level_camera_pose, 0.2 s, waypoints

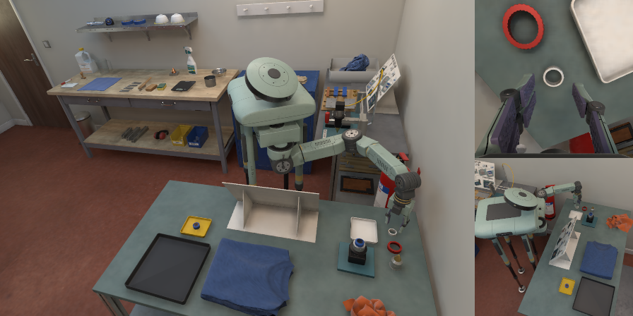R 578 1077 882, 0 100 0, -69 0 72, 50. Base. Camera 1977, -6 59 80, 99 11 0
R644769470500600500431500572050 B500500500

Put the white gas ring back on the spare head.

R644772470500600500431501572050
